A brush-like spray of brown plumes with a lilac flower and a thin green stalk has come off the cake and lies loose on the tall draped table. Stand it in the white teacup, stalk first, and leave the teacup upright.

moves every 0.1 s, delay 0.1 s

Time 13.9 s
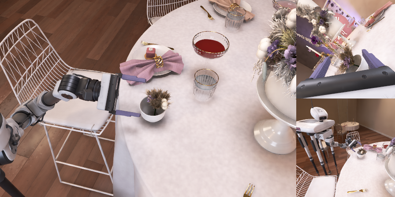C549 R498653379598499481485561422095e381717414

hold
R499498500
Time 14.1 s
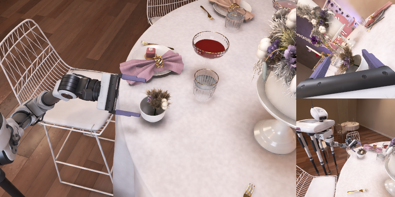C549 R499653379598500481485561422095e381717414

R495487501
R490474501e497476515
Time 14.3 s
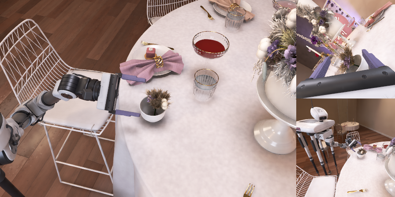C549 R498653379598500481485561422095e381715415

R485464502e496467519
R483460502e496464519
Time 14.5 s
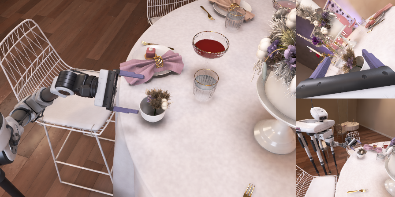C549 R496648379598500481485561422095e380712417

R485462502e495466517
R488468501
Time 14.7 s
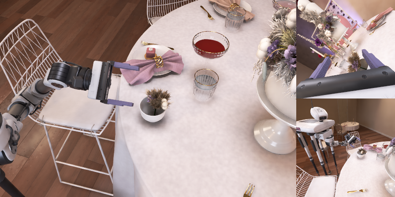C549 R493640380598500481485561422095e379704421

R493481500
R498493500
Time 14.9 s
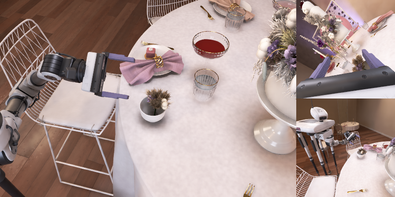C549 R490633380598500481485561422095e378697424

hold
R500500501
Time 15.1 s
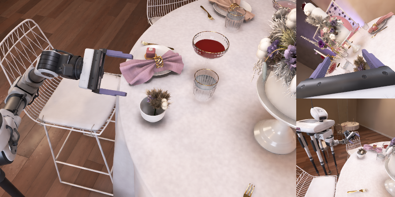C549 R489631380598500481485561422095e378695424

hold
hold
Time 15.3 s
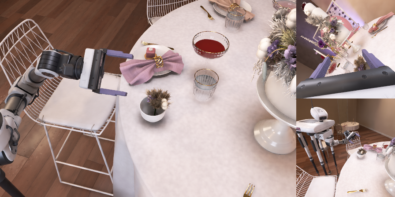C549 R489631380598500481485561422095e378695424

hold
hold
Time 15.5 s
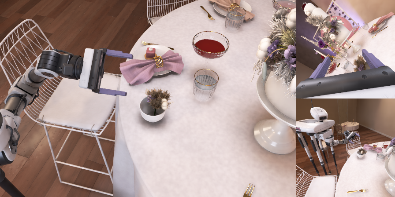C549 R489631380598500481485561422095e378696424

hold
hold
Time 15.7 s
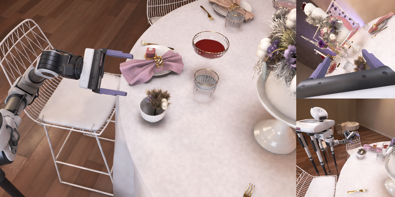C549 R489631380598500481485561422095e378696424

hold
hold
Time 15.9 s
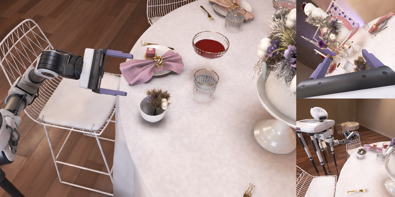C549 R489631380598500481485561422095e378696424

hold
hold
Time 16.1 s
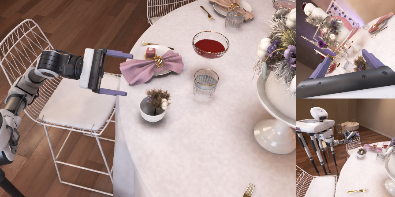C549 R489631380598500481485561422095e378696424

done
